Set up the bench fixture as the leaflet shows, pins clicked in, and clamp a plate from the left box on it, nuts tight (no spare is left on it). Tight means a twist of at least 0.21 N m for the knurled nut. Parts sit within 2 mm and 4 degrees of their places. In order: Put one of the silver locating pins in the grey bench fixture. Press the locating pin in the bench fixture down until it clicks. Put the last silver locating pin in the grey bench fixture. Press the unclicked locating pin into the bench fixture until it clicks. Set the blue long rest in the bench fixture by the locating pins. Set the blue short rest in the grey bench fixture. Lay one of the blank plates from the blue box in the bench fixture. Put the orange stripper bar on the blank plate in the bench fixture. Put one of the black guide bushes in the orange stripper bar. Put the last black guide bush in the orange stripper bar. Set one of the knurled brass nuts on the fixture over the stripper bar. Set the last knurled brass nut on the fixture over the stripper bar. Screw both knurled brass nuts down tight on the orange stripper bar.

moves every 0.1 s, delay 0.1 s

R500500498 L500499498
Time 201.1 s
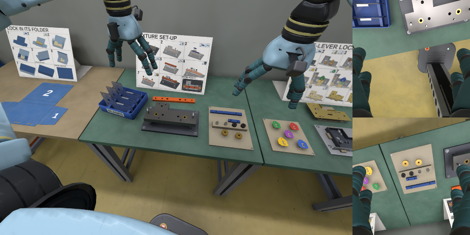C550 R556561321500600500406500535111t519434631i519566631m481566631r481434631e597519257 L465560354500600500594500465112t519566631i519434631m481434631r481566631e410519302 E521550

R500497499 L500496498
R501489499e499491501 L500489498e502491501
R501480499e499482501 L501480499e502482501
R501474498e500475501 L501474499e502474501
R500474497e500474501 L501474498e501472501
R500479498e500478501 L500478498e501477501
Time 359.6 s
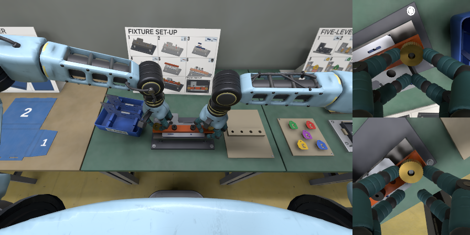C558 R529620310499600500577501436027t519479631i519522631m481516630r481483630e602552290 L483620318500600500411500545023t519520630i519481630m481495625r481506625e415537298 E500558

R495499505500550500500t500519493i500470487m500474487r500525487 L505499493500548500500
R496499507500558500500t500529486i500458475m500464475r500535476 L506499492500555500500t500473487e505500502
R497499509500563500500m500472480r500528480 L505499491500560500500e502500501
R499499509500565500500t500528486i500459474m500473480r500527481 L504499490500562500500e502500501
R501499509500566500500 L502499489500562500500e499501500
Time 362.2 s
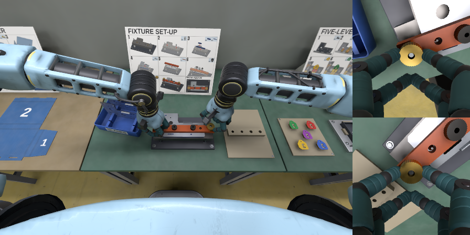C558 R536620317500600499427500569022t518481630i519519631m481504626r481495626e605555287 L479620309500600500593500464022t518519630i519481630m481495625r481505626e409538295 E500558

R503499494500539500500 L495499502500539499500i499540474
R502499495500525500500 L496499501500525499500i499541474
L498499500i498541474
Li498541474
Li498541474
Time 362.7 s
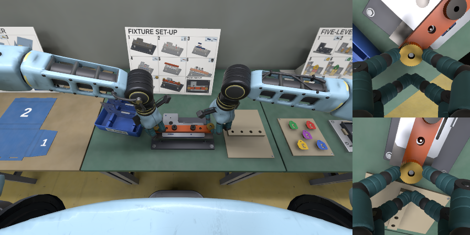C558 R537620315499600500466500594022t518481630i519519631m481504626r481495626e607556285 L477620311500600500567500426022t518519630i519481630m481495625r481505626e407539295 E500558

Li498541474
R500499499500502500500 L499499499500502500500i498540474
R501499497500515500500 L498499501500515500500i498541474
R501499494499530500500e501499499 L497499503500530500500i498541474
R501499492499542500500e502499498 L496499505500542500500i498541474
R500499492499544500500 L497499505501544500500t501473487i498541474
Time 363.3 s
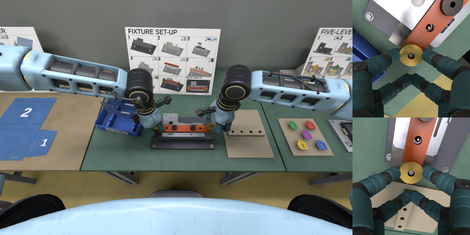C558 R537620315499600500480500598022t518481630i519519631m481504626r481495626e607557285 L477620311500600500555500417022t518519630i519481630m481495625r481505626e407539295 E500558

R500499494500532500500 L498499504501532500500i498541474
Li498541474
R500499498500506500500 L499499500500506500500i498541474
L500499499i498541474
Li498541474
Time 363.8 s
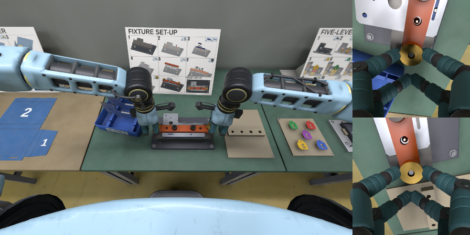C558 R537620313499600500521500598022t518481630i519519631m481504626r481495626e608557285 L476620313500600500518500402022t520519630i519481630m481495625r481505626e407539295 E500558

Li498541474
R500499498500508500500 L500499500500506500500i498541474
R499499495500523500500 L500499502500518500500i498541474
R498499493500537500500 L500499503500528500500i498541474
R497499492500545500500 L500499504500534500500i498541474e503497501
R497499493500539500500 L500499504500529500500t499473488i498541474e503497501
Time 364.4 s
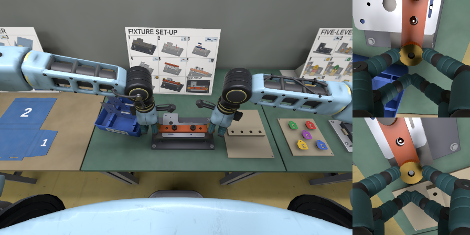C558 R537620312499600500541500591022t518481630i519519631m481504626r481495626e608557284 L476620314500600500502500400022t520519630i519481630m481495625r481505626e407540295 E500558

R498499495500525500500 L500499502500519500500i498541474e503498501
Li499541474
L500499499i499541474
R500499499 Li499541474
Li499541474
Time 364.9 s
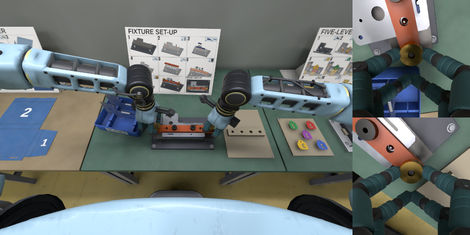C558 R536620310500600500570500571021t518481630i519519631m481504626r481495626e608558285 L476620315500600500476500403022t519519630i519481630m481495625r481505626e407539295 E500558

R500499499500504500500 L500499499500504500500i499541474
R497499497500524500500e499498502 L501499502500523500500i499541474
R494499495500542500500 L503499505500542500500i499541474
R495499495500540500500 L503499505500540500500i499541474
L502499502500525500500i499541474
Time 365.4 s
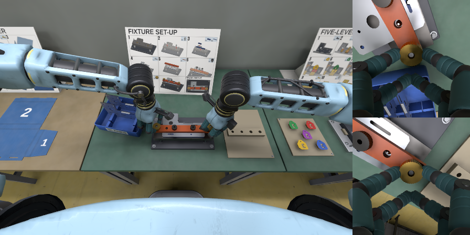C558 R535620310500600500587500549021t518481630i519519631m481504626r481495626e607558285 L477620316500600500450500413022t519519630i519481630m481495625r481505626e408539295 E500558

R499499498500509501500 Li499541474
Li499541474
hold
hold
R496498498500523500500t501527487i499459474 L502499501500519500500
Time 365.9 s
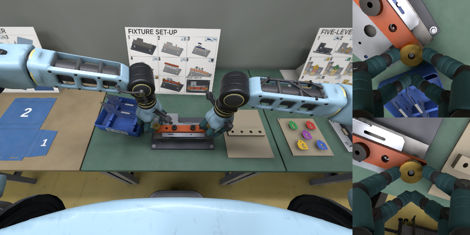C558 R534620309499600500593501537021t518481630i519519630m481504626r481495626e607559285 L477620316500600500439500421023t519519630i519481630m481495625r481505626e408539295 E500558

R493498498500542500500 L504499503500536500500
R493499498500541500500i499459474 L504499503500535500500
Ri499459474
Ri499459474 L499499502500508499500
Ri499459474 L499499500
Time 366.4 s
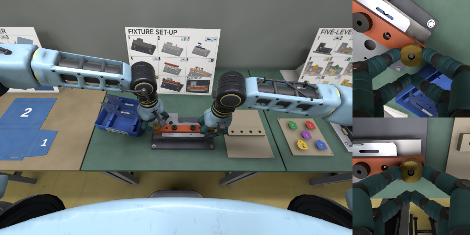C558 R532620309500600500600500500021t518481630i519519631m481504626r481495626e605560287 L478620318500600500417500445022t520519630i519481630m481495625r481505626e409540296 E500558

Ri499459474
Ri499459474
R500499499500499500500t500514495i499477490m500485492r500515492 L499499499500498500500t499486495i499523490m500513493r500487493
R501499499500496500500t500499500i500499500m500501500r500501500 L499499499500494500500t500501500i500501500m500501500r500501500
R502499499500487500500t500498500i500502500m500502500r500498500 L497499498500486500500t500502500i500498500m500498500r500502500
R503499499500477500500t500496500i500504500m500504500r500496500 L496499497500475500500t500504500i500496500m500496500r500504500
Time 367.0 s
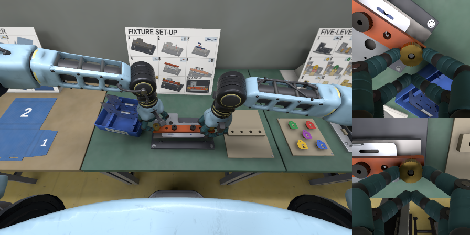C558 R532620309499600500600501500023t518480630i519519631m481505627r481494627e605560286 L478620318500600500417500445023t519520630i519480631m481494626r481506626e409540296 E500558

R505499500500463500500t500495500i500506500m500511501r500489501e504494498 L495500495500460500500t500505500i500495500m500489502r500510502e497496498
R507499502500449500500t500494501i500506500m500514503r500486503e505493497 L495500492500445500500t499506500i500495500m500486503r500513503
R509499504500439500500t500498501i500503500m500514503r500487503e505491497 L495500489500434500500t499502501i500497500m500487504r500513504
R509499506500434500500m500510503r500490503 L497499488500429500500i500499500m500490503r500510503
R507499507500432500500i500499500 L499499487500427500500m500494502
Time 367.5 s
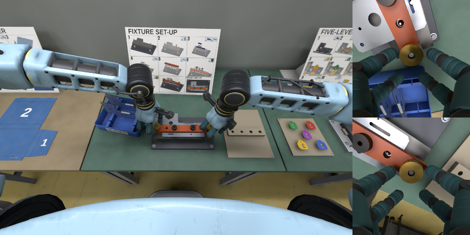C558 R535620310499600500580501560036t518473631i519526631m481520630r481480630e607558285 L476620315500600500472500404036t519527631i519474631m481480629r481520630e408539295 E500558

R505500508501432500500m500504501 L501499488500427500500m500496501r500504501
R503500509501432500500r500498500 L503500488500427500500
R502500510500432500500e497495503 L505500489500427500500e505498502
R499499510500431500500r500499500e495495506 L508500491500426500500e507497504
R497499510500431500500e494495507 L509499492500426500500e508496504
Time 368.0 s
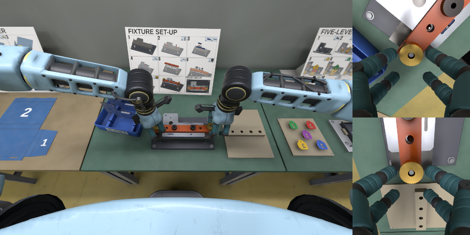C558 R537620314500600499493501600035t518474631i519525631m481525631r481475631e607557285 L478620311500600500570500428035t518526631i519474631m481475631r481525631e407539295 E500558

R496499507500443500500e495496506 L509499495500439500500
R497499504500465500500e496499504 L505499497500462500500
R499499501e498499502
R499500499500496500500 L500500498
R500500499
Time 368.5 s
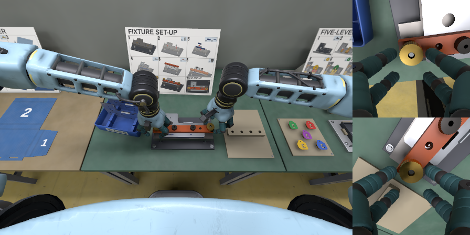C558 R536620317500600499438501578035t518474631i519525631m481525631r481475631e606555287 L480620309500600500599500485035t518526631i519474631m481475631r481525631e410538296 E500558

hold
Rt500506500i500494500m500494500r500505500 Lt500494500i500506500m500505500r500494500
Rt500504499i500496499m500496499r500504499 L500499499500501500500t500488500i500512500m500511500r500489500
R500499499500501500500t500512496i500482494m500482494r500518494 L500499499500502500500t500497499i500504499m500504499r500495499
R500499499500503500500t500505500i500501500m500495500r500504500 L499499499500504500500t500489496i500517494m500517494r500483494
R500499498500504500500t500499500r500502501 L499500499500505500500t500479490i500532484m500528485r500471484
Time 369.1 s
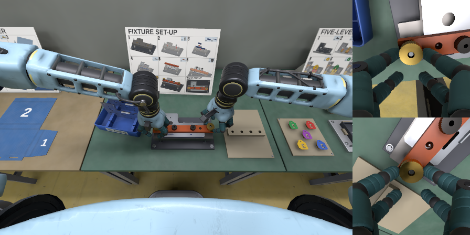C558 R536620317500600499438501578026t518479630i519522630m481519630r481481630e606555287 L480620309500600500599500485025t518520632i519479632m481482631r481518631e410538296 E500558

R500499498501506500500t500498501i500502501m500501503r500499503 L498500499500508500500t500472485i500540475m500535477r500464476
R500500498501508500500m500499501 L498499500500511500500t500473486i500539476m500525483r500475483
R501500497500516500500t500506499i500491498m500493498r500506498 L496499501500522500500t500472486i500541474m500525484r500475483
R501499495500524500500t500518494i500474490m500477489r500522489 L494499502501533499500
R502499495500530500500t500527487i500461479m500465477r500535478 L494499503501541499500
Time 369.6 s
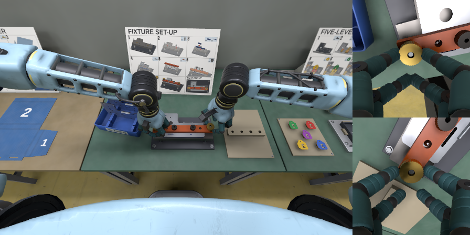C558 R536620316500600500446500584028t518478631i519522631m481514631r481485631e606555287 L479620309499600500596500472022t519518630i519480630m481495625r481505625e409538296 E500558

R501499495500531500500t500528485i500460475m500468477r500532477 L494499503501542499500
R501499496500523500500t501528486i500459475r500528480 L496499503500531500500
hold
L499499501500507500500
hold
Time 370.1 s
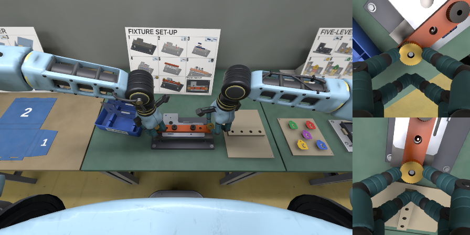C558 R537620315500600500479500598021t518482630i519520631m481504627r481495626e607556286 L478620310500600500573500431022t520519630i519480631m481495626r481505626e407539295 E500558

hold
hold
L500500499500500500500
hold
hold
Li501541474
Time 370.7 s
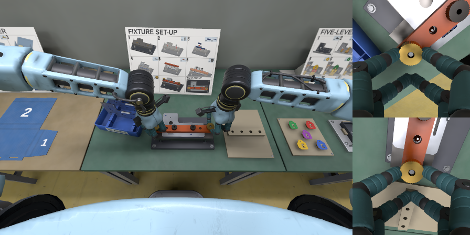C558 R537620315500600500479500598021t518482630i519520631m481504627r481495626e607557286 L477620310500600500572500431022t520519630i519480630m481495626r481505626e407539295 E500558

L500500499500500500500i501541474
Li502541474
Rm500473479r500527480 Lm500524483
Rm500474479r500526480 Lm500523483r500476483
Rt501520491i500469484m500482487r500518487 Lt499480492i500531485m500516489r500484489
Rt500506498i500490497m500496497r500504497 Lt500494498i500510497m500503497r500497497
Rt500499500i500501500m500505500r500495500 Lt500501500i500499500m500495500r500505500
Rt500497500i500503500m500507501r500493501 Lt500503500i500497500m500493501r500507501
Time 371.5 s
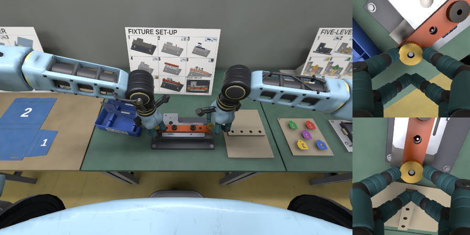C558 R537620315500600500479500598023t518481630i519521631m481506626r481494626e607557286 L478620310500600500573500432024t520520630i519479631m481494626r481506626e408539295 E500558

Rt500495500i500505500m500510501r500490501 Lt500505500i500495500m500490502r500510502
Rt501489500i500511500m500519503r500482503 Lt499510501i500490500m500482504r500518504
Rt501489500i500508500m500518503r500483503 Lt498509501m500483504r500517504
Rt501496501i500503500m500514503r500487503 L499499499t498504500i500496500m500486503r500514503
Rr500492502 Lt499500500
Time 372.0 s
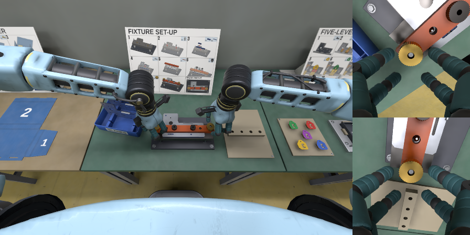C558 R537620315500600500480500598042t518471630i519529631m481522629r481478629e607556285 L478621310500600500572500431042t520529631i519471631m481478629r481522629e408539295 E500558

Ri500499500m500504501 Li500501500m500496501r500504501
Rr500498501 Li500501500
hold
R500497499 L500497499
R500487499 L500486499500502500500m500501500r500499500
R501475499m500499500r500501500 L498474499
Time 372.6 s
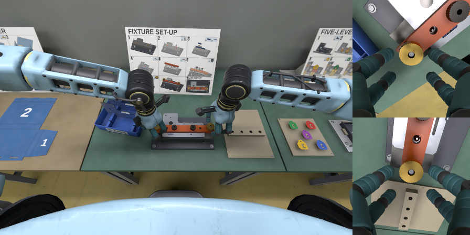C558 R537620315500600499480500598042t519471631i519529631m481530631r481470631e607556285 L477620310500600500572500431042t519529631i519470631m481470631r481530631e407539295 E500558

R507465499 L492464499
R517461499 L482462499
R532463499 L468464499
R542468499 L458469499500500500500
R542476498 L458475499
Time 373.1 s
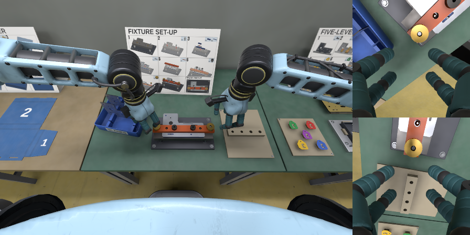C558 R542607315499600500480500598042t519471631i519529631m481529631r481471631e611552282 L473607310500600500571500430042t519529631i519470631m481471631r481529631e401534290 E500558

R533482499 L466482499
R520490499 L479490500
hold
L497499500
hold
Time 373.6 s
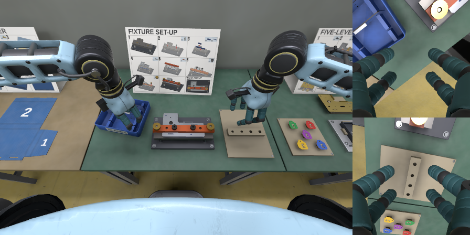C558 R554600315499600500480500598042t519471631i519529631m481529631r481471631e618550272 L460600311500600500571500430042t519529631i519470631m481471631r481529631e391534280 E500558

hold
hold
hold
hold
hold
hold
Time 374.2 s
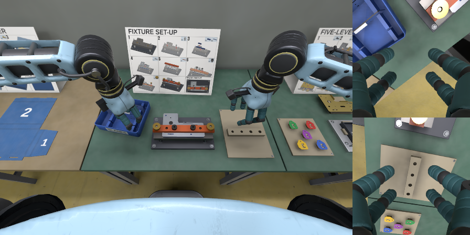C558 R554600315500600500480500598042t519471631i519529631m481529631r481471631e618550272 L460600310500600500571500430042t519529631i519470631m481471631r481529631e391534280 E500558

hold
hold
hold
hold
hold
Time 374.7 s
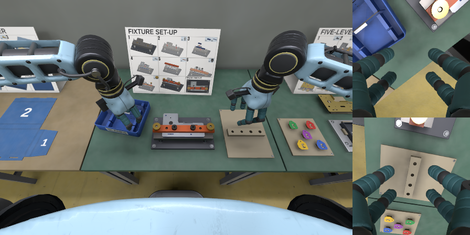C558 R554600315500600500480500598042t519471631i519529631m481529631r481471631e618550272 L460600310500600500571500430042t519529631i519471631m481471631r481529631e391534280 E500558

done
